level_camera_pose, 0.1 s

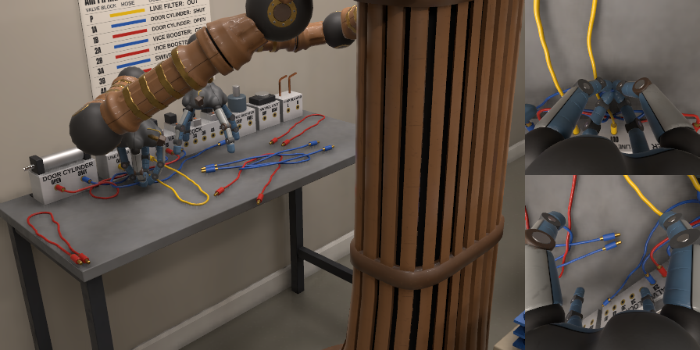R -194 684 1842, 0 99 -12, -67 8 73, 195, tips 0 -110 178, 109 0 179, 0 110 179, -109 0 179. L -365 733 1694, 0 100 0, -4 0 -100, 2, tips 0 12 178, 12 -1 179, -3 -9 178, -11 2 180. Base. Camera 766, -2 40 92, 100 4 0
R451671710500599488433508573195t500500500i500500500m500500500r500500500 L409683674500600500496500400002t500500500i500500500m500500500r500500500 B500500500

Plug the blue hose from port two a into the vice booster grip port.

R452671711500599488433508573195t500499500m500499500 L409683674500600500496500400000t500473481i460501469m502538469r542498467
